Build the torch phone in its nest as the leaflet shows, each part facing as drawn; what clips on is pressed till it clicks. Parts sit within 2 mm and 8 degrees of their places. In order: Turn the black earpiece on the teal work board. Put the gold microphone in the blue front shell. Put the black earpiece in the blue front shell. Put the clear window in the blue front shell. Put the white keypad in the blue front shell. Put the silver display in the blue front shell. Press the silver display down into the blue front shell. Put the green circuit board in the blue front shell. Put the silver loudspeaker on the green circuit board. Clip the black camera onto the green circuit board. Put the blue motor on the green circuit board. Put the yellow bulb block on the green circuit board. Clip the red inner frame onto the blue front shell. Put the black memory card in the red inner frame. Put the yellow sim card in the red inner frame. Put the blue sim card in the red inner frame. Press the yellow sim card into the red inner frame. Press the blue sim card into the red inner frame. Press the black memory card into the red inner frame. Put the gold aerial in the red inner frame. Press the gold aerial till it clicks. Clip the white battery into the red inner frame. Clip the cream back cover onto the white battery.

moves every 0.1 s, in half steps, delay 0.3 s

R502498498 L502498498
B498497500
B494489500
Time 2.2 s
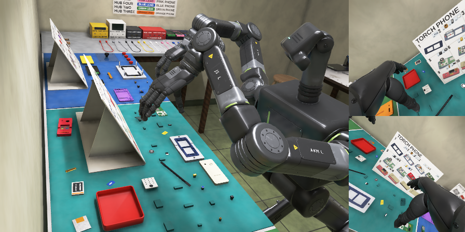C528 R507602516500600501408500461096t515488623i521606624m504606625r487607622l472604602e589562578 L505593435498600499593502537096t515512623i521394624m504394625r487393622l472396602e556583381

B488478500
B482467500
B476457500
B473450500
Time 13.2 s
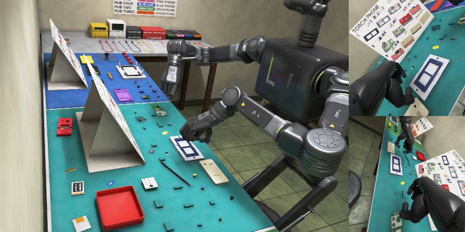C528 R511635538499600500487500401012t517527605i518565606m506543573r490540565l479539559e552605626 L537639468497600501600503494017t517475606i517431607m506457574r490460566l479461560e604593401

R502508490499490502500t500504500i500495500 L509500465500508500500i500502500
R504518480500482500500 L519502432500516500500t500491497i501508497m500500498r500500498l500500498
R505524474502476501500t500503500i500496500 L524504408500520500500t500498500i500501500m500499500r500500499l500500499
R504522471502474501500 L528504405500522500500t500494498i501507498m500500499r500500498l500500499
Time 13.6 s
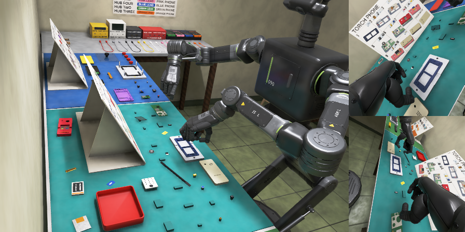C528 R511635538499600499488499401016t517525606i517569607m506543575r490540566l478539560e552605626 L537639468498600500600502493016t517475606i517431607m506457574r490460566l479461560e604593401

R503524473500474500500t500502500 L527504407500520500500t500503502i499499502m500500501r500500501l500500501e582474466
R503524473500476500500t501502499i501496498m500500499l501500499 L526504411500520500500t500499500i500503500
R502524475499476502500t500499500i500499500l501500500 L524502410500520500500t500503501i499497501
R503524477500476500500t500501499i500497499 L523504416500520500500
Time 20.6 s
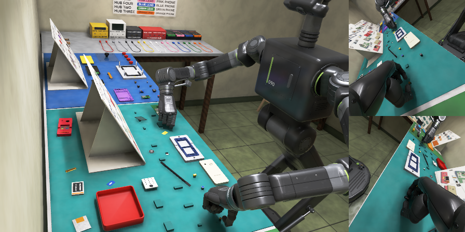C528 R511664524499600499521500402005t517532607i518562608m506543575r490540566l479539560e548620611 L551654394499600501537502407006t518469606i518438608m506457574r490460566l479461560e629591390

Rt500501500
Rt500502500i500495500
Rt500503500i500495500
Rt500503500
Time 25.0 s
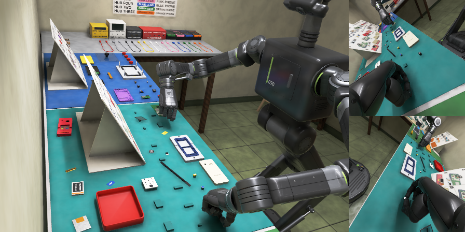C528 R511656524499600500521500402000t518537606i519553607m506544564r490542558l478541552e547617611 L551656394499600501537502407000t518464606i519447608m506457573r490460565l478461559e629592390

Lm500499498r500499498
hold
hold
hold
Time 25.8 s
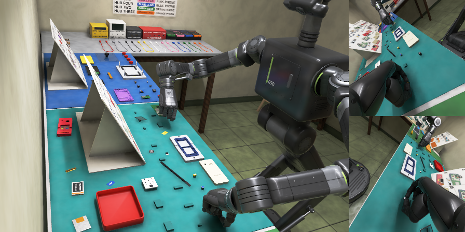C528 R511656524499600500521500402000t518537606i519553607m506544564r490542558l478541552e547617611 L551656394499600501537502407000t517464606i519447608m506456568r490459561l479460555e629592390

L501476503
L501478503
L501478503
L502480501e499486497
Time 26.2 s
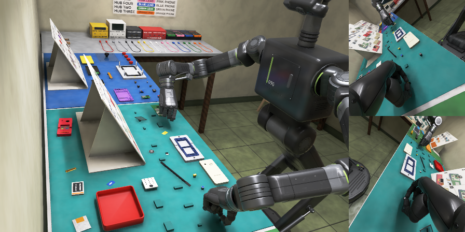C528 R511656524499600500521500402000t518537606i519553607m506544564r490542558l478541552e547617611 L551655394499600501537502407000t517464606i519447608m506456568r490459561l479460555e629592390

L502484501
hold
hold
hold
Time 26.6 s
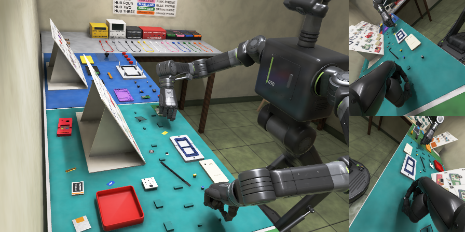C528 R511656524499600500521500402000t518537606i519553607m506544564r490542558l478541552e547617611 L551650394499600501537502407000t517464606i519447608m506456568r490459561l479460555e629590390

R499496506 L492496529
R498494510 L484494556
R496494514 L479492574
R496494514 L481490575
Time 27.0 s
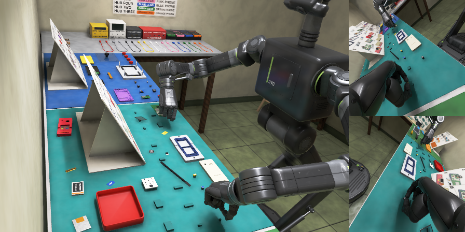C528 R511656524499600500521500402000t518538606i519553607m506544564r490542558l478541552e547617611 L551649394499600501537502407000t517464606i519447608m506456568r490459561l479460555e630589390

R494494513 L482492573502500501500
R497494512t500502499i500498499r499501499 L482494571
R497492512i500498500 L482494571e478498506
R503500499 L507498483e505498498
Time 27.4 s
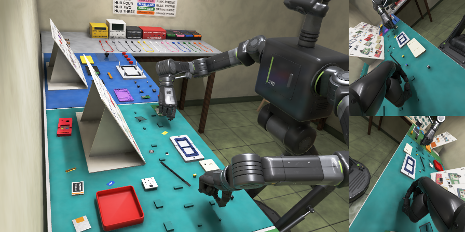C528 R510655526499600500521500402000t518539605i520552606m506544564r490542558l478541552e547616612 L547648407499600501536501407000t517464606i519447608m506456568r490459561l479460555e628590390

hold
Rt500502499i501497499
hold
Rt500503499
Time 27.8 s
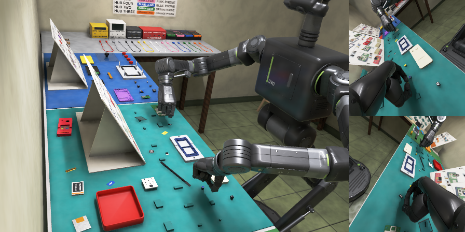C528 R509655528499600500521500402000t518539605i519551607m506544564r490543557l478541552e547615613 L545648416499600502536502407000t517464606i519447608m506456568r490459561l479460555e625590391

R500498504500502500500t500502499i500498499 L499498513
R500496509500506500500t500499500i500502500m500500503r500500502l501500502 L491498540
R500494515500510500500t500494502i499508501m500500506r501496504l500499502 L482498566
R499494522500512500500t500492502i499512501m500500506r500499505l501498506 L478498580
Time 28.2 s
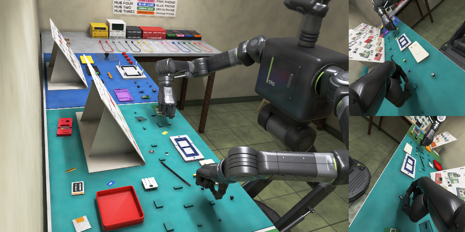C528 R510655527499600500521500402000t518539605i520551607m506544564r490543557l478541552e547616612 L546648411499600502537503407000t517464606i519447608m506456568r490459561l479460555e627590390

R498496521500512500500t500493501i498510501m500500506r500499503 L480498583
R498496521499512502500m500499505r500500503l500499504 L479498584
R498496519500512500500r500500502 L480498583e463500515
R500494520500512500500r500500502l500500501 L480498583
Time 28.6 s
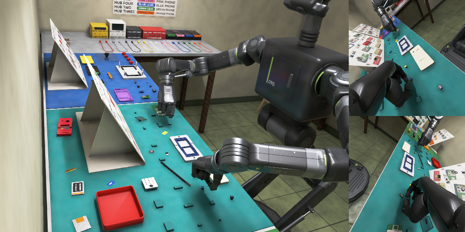C528 R510654529499600500516500401001t518535607i519557608m506544569r490540561l479540555e548615615 L543648422499600502537502407000t517464606i519447608m506456568r490459561l479460555e623591392

R498492519500512500500r500500502 L480498583
R500496520500512500500r500500502 L480500581500500500500
R498494519500512500500 L481498579
R498494519499512502500 L480498581
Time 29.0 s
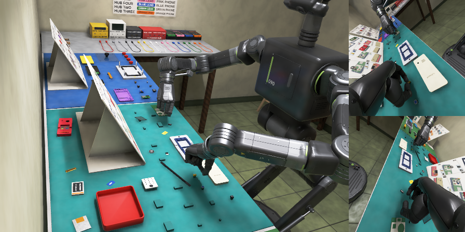C528 R508654533499600500507500400007t518531607i518563608m506543574r490540564l478539559e551613619 L539648439499600502537502407000t517464606i519447608m506456568r490459561l479460555e616592395

R499494517500510500500 L480498583e451500529
R502496510500506500500 L480500583e450498531
L480500581
R502498501 L480500581
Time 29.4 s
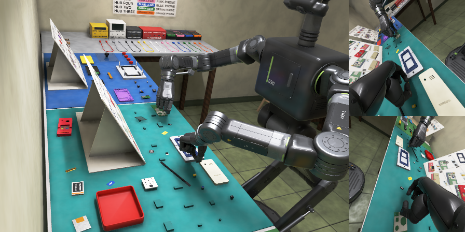C528 R508653537499600500499500400007t518531607i518563608m506543574r490540566l479539559e553611623 L534649455500600502537502407000t517464606i519447608m506456568r490459561l479460555e607594400

L481500579
L481506579
L479512578
L479520578e454508552
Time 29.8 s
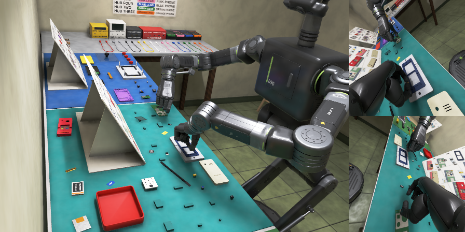C528 R508653538499600500496500400007t518531607i518563608m506543574r490540566l479539559e554611625 L530649470500600502537502407000t517464606i519447608m506456568r490459561l479460555e597594407

L484522567
L492514538
hold
hold
